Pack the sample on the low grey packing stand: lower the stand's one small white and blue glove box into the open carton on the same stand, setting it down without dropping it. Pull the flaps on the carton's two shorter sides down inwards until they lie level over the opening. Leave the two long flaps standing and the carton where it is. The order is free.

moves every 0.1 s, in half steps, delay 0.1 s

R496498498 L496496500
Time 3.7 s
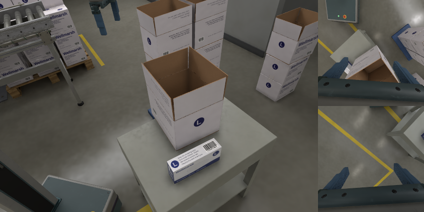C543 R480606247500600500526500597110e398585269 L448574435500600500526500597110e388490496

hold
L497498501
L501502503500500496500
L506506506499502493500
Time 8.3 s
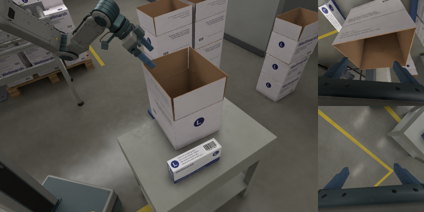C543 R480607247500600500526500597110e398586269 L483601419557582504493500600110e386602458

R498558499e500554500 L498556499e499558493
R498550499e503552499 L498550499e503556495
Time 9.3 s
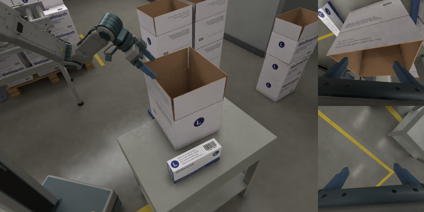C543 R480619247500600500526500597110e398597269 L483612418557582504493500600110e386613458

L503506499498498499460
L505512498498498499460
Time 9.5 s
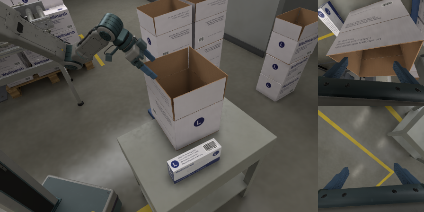C543 R480619247500600500526500597110e398597269 L484612418557582504493500600110e386613458

L507516499500500500460
L510518499500500500500
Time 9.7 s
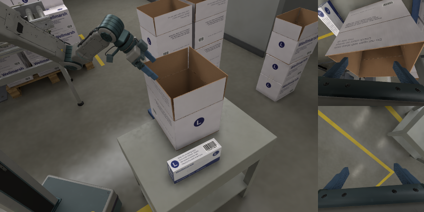C543 R480619247500600500526500597110e398597269 L484614418557582504492500600108e386613458

L512522499500500500460
L519532499500500500460
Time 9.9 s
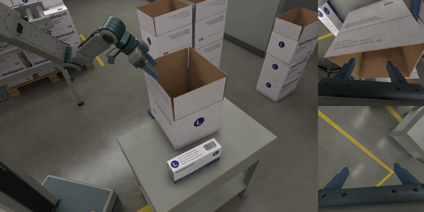C543 R480619247500600500526500597110e398597269 L485615418557582504493500600065e386614457

L525544500501500498460
L521552495501500498470
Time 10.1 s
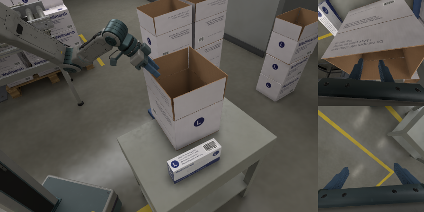C543 R480619247500600500526500597110e398597269 L487618418557582504493500600026e386615455

L508554489
L477538479500500500500
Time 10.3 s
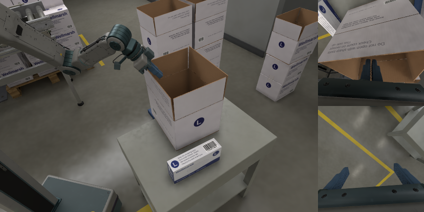C543 R480619247500600500526500597110e398597269 L489623418557582504492500600003e385617453

L448518470499500502500
L426510464
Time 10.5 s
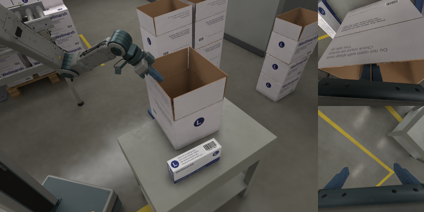C543 R480619247500600500526500597110e398597269 L488626417557582504493500600003e383619450

L422510463501500503500
L423520465501500503500
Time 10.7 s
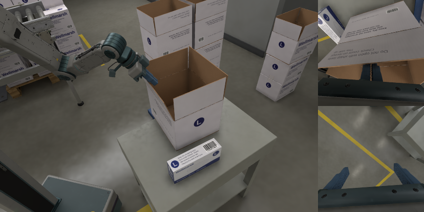C543 R480619247500600500526500597110e398597269 L482627414557582504493500600003e379621449

L427528467500500504500
L437532470
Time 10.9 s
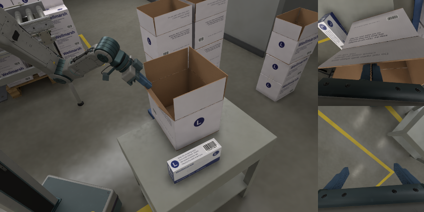C543 R480619247500600500526500597110e398597269 L476629411556583504493500600003e375623447

L451530478
L469520486
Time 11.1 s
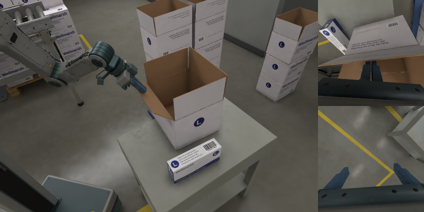C543 R480619247500600500526500597110e398597269 L471632408555583504493500600003e369626444

hold
hold
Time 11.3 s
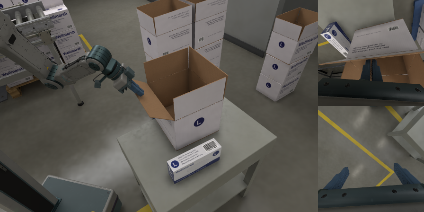C543 R479619247500600500526500597110e398597269 L468634407555583504493500600003e365627442

hold
hold
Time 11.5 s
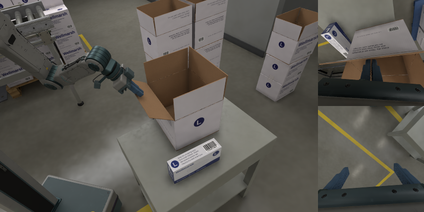C543 R480619247500600500526500597110e398597269 L468634407555583504493500600003e365627442

hold
L510484478501502498505
L522466455502506496506
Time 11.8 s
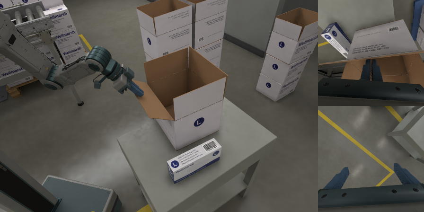C543 R480619247500600500526500597110e398597269 L468634407555584504493500600003e365627442

L540446426501510494500
L552434408501512494510
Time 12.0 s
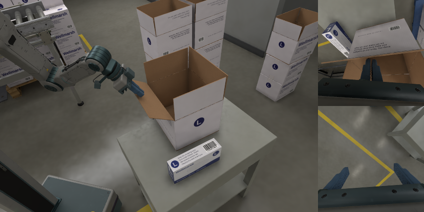C543 R479618247500600500526500597110e398597269 L470633405555583503494500600008e367629437

L560438394499512493500
L563454388500506496519
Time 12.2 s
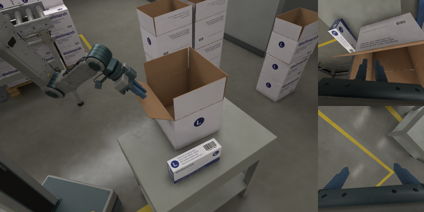C543 R480619247500600500526500597110e398597269 L474628398557582502497500600018e372631427

L564492391500496500500
L564528398500484504520
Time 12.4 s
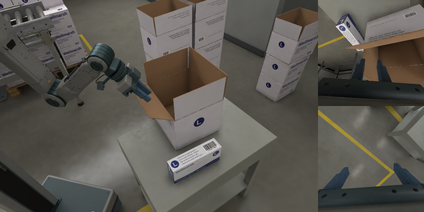C543 R480619247500600500526500597110e398597269 L479623389558581500500500600037e377631413

L564558403501476507500
L565570406500472509516
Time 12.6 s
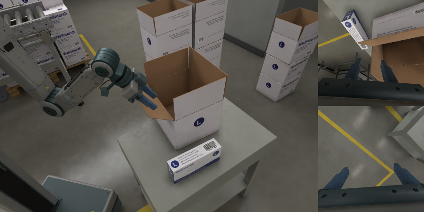C543 R480619247500600500526500597110e398597269 L485625380557582502497500600057e381631399

L564578412499472511500
L563582422498472512509
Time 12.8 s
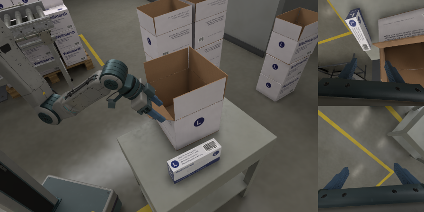C543 R480619247500600500526500597110e398597269 L490630372555583506489500599074e383628388

L562588440497472514500
R499496502 L560594457495472518504
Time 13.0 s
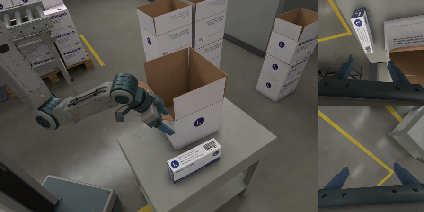C543 R480619247500600500526500597110e398597269 L496637365551585510481500598083e387626381

L558598477493474521500
L554600493492476523500
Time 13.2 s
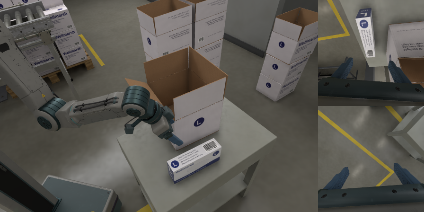C543 R480619247500600500526500597110e398597269 L501644361546588513474499596087e392623377

L550598504490478522500
L544592510490480522504
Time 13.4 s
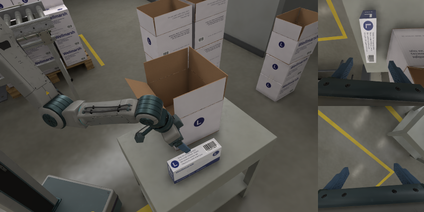C543 R480619247500600500526500597110e398597269 L506653359539591514467499594087e399619378

L536578513490484518500
L527558513492486514500
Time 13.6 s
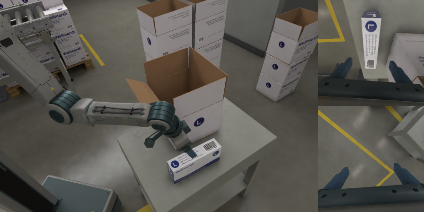C543 R480619247500600500526500597110e398597269 L510661359533593514462499592091e405616379

L516534509
hold
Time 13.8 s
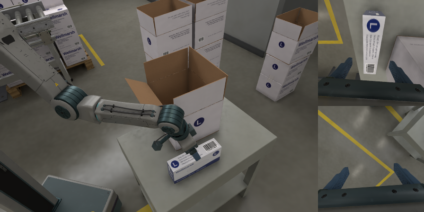C543 R480619247500600500526500597110e398597269 L513667360528595513458499591091e411613380

L501502503
hold
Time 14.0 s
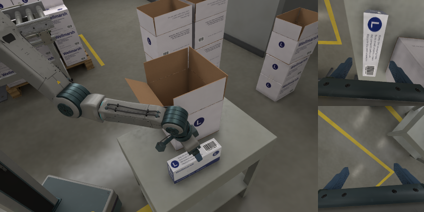C543 R480619247500600500526500597110e398597269 L514669360526596513456500590091e413611381

hold
hold
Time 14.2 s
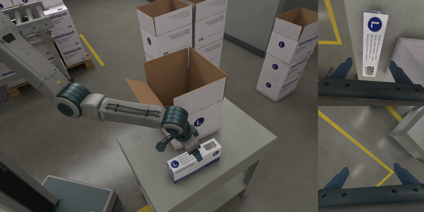C543 R480619247500600500526500597110e398597269 L514669361526596513456500590091e413611381

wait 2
L499498502
hold
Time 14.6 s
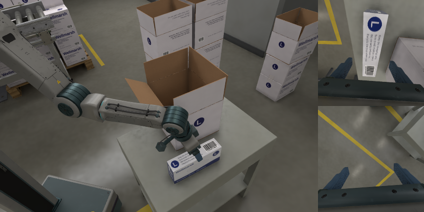C543 R480619247500600500526500597110e398597269 L514669361526596513456500590091e413611381

hold
L499498502
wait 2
L503518504498500504500
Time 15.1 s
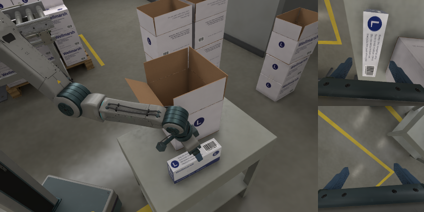C543 R480619247500600500526500597110e398597269 L514669361526596513456500590091e413611381

L508538507496500507500
L515564510494500511500
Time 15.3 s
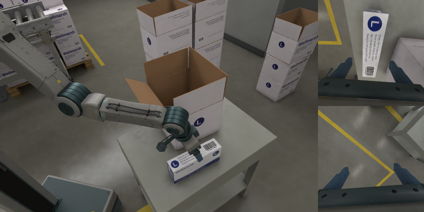C543 R480619247500600500526500597110e398597269 L514671361525596513456500590091e413611381

L518574510494500511500
L516570509
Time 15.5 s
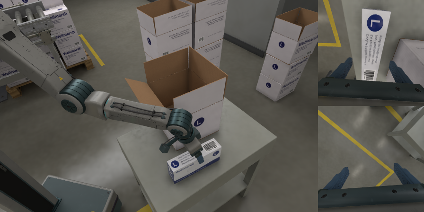C543 R480619247500600500526500597110e398597269 L516676362522597511456500590091e417609382

L510552507
L502528505
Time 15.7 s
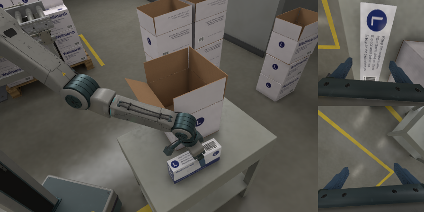C543 R480619247500600500526500597110e398597269 L518683362520597510456499590091e422604382

hold
hold
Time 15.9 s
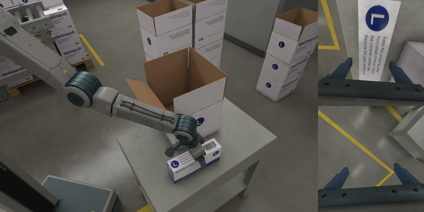C543 R480619247500600500526500597110e398597269 L518685363520598510456500590091e424602382

L497496501500500500460
L497496501500500500460
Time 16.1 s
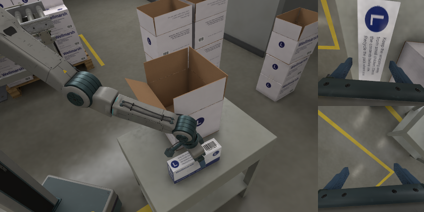C543 R480619247500600500526500597110e398597269 L518685363520597510456500590091e424601382

L500496500500500500460
L497496501500500500460
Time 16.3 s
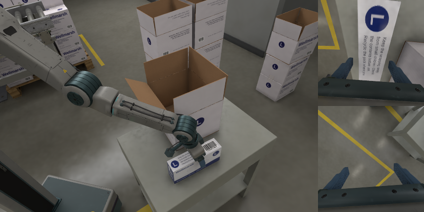C543 R480619247500600500526500597110e398597269 L518685363520597510456500590076e425601382

hold
hold
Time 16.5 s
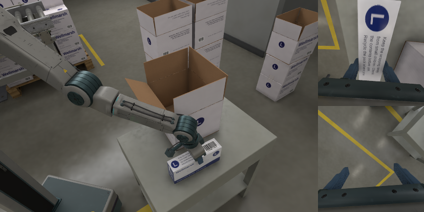C543 R480619247500600500526500597110e398597269 L518685363520598510456500590053e425601382

hold
L495496502500500500494
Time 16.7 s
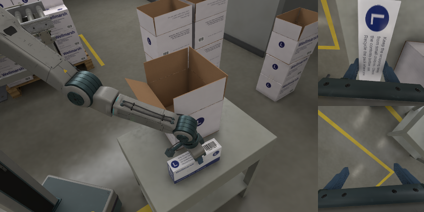C543 R480619247500600500526500597110e398597269 L518685363520598510456500590052e425601382

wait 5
L495494502
hold
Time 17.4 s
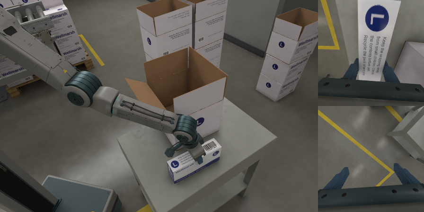C543 R480619247500600500526500597110e398597269 L518685363520598510456500590052e425601382

hold
hold
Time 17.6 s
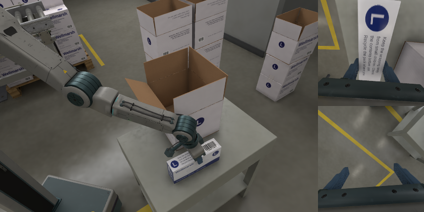C543 R480619247500600500526500597110e398597269 L518685363520598510456500590052e424602382

hold
L498476499
L500452500498502499500
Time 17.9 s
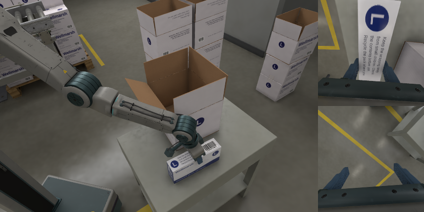C543 R480619247500600500526500597110e398597269 L518685363520598510456500590052e424602382

L513416505500508496500
L526386512503512490500
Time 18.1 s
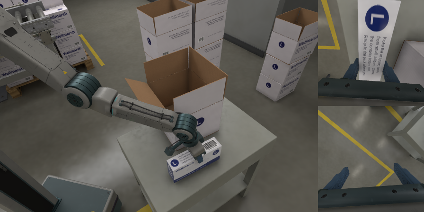C543 R480619247500600500526500597110e398597269 L518682363520598510457500590052e423603382

L538366518505516487500
L543358521506518485500
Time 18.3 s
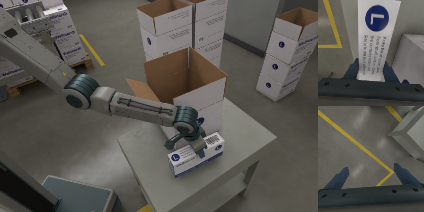C543 R480619247500600500526500597110e398597269 L521673364523597510460500592052e422605383

L547360523506520485500
L548360524506520485500
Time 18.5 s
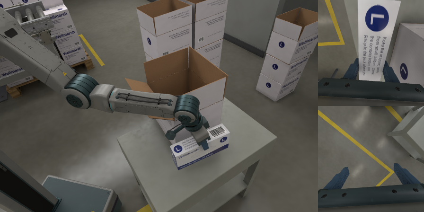C543 R480619247500600500526500597110e398597269 L524661366527596510465500594052e421605384

L548360524506520485500
L548358524504518484500
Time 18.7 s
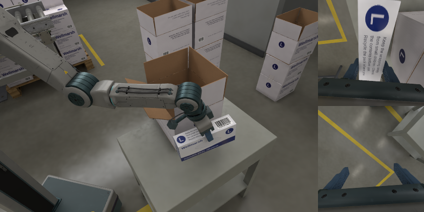C543 R480619247500600500526500597110e398597269 L529651367532594510471500596052e423604385

L548356521504518484500
L545358522504518484500
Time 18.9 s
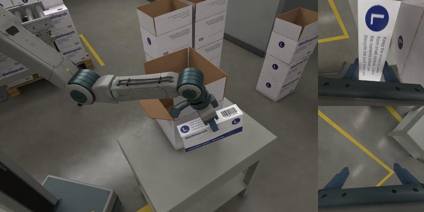C543 R480619247500600500526500597110e398597269 L533639369536593509476500597052e425602387

L548356521502520483500
L547358523501520485500
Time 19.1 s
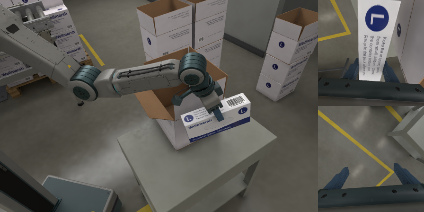C543 R480619247500600500526500597110e398597269 L537628371541591508481500598052e428600388

L548356521501520485500
L545358522501520485500
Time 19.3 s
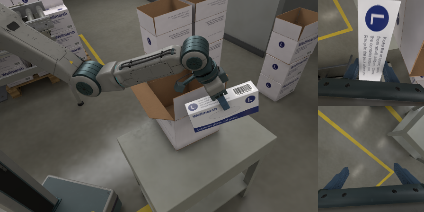C543 R480619247500600500526500597110e398597269 L541617373545589506487500599052e431596389

L544358524502520483500
L539358528500522484500
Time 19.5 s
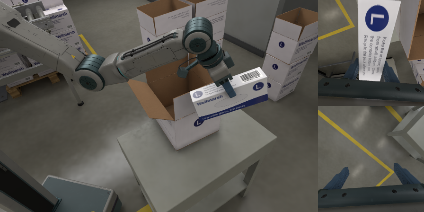C543 R480619247500600500526500597110e398597269 L545606375549587503493500600052e435592391

L529362543500526484500
L514370558499530488500
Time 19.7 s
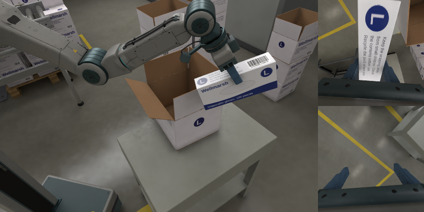C543 R480619247500600500526500597110e398597269 L549594377553585500499500600052e438587393

L488394580500536491500
L463422598499540497500
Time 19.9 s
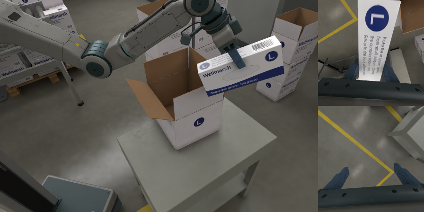C543 R480619247500600500526500597110e398597269 L550584382555583495508500600052e441584397

L439462608501540503500
L423494613502538508500
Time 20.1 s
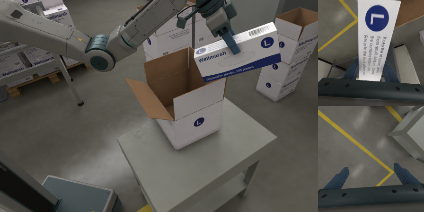C543 R480619247500600500526500597110e398597269 L547578390555583489520500598052e442582405

L413522610504536509500
L408536607505534512500
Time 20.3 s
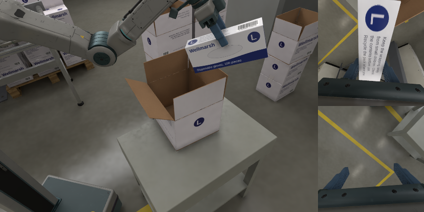C543 R480619247500600500526500597110e398597269 L541578399551584484530500595052e440584415

L405546603505532512500
L404548601507530513500
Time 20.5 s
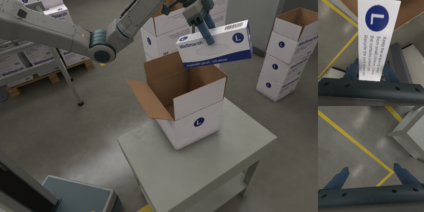C543 R480619247500600500526500597110e398597269 L534582408547586480539500592052e436587426

L403552600507530513500
L407558595508530514500
